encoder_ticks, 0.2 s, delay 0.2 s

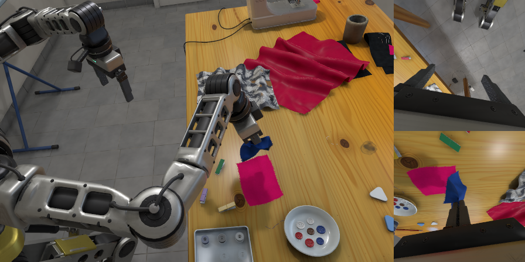R joints 74 60 -67 85 -117 85 -127, 548 -423 103, 32 -20 -93, 52 85 0, 3. L joints 95 3 -76 85 94 -105 83, 400 -53 192, 0 0 -100, 0 100 0, 110. Torso joints 303. Camera 134 -697 693, 43 52 -74, 68 -72 -12
2888,2734,1287,3012,722,3013,604,3,3125,2086,1186,3020,3113,855,2994,110,303

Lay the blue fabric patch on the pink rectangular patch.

2855,2774,1285,3032,727,2974,597,5,3125,2086,1186,3020,3113,855,2994,110,303
